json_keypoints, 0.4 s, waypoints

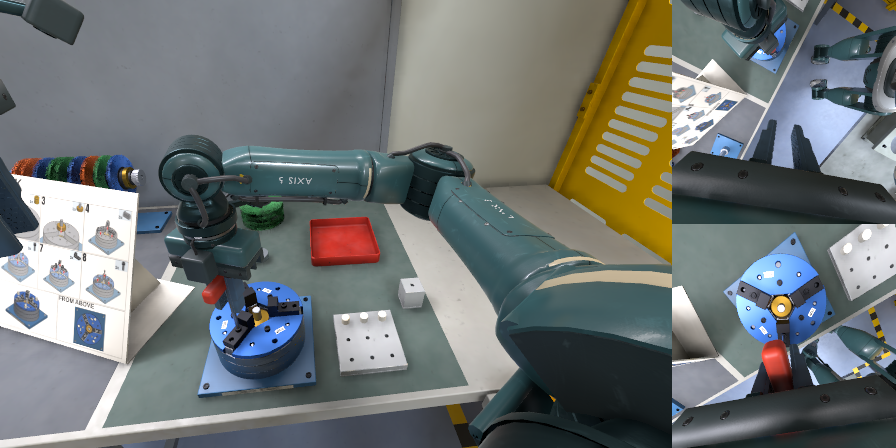R 441 -114 163, -2 2 -100, -78 -62 1, 17. L 398 31 380, 0 0 -100, -96 27 0, 22. Base. Head -37 34. Camera 99 -53 513, 66 -50 -57, -60 -80 0
{"right": {"points": [443.6, -116.3, 282.6, 455.3, -102.4, 162.5, 426.1, -125.7, 162.8]}, "left": {"points": [397.7, 31.4, 499.6, 377.9, 37.0, 379.6, 418.3, 25.8, 379.7]}, "base": [0.0, 0.0, 0.000], "head": [-0.648, 0.602]}

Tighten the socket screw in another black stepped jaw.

{"right": {"points": [441.8, -116.3, 284.5, 450.7, -112.3, 164.5, 431.0, -115.6, 164.6]}, "left": {"points": [398.3, 31.1, 499.3, 378.5, 36.7, 379.3, 418.8, 25.5, 379.4]}, "base": [0.1, -0.2, 0.000]}
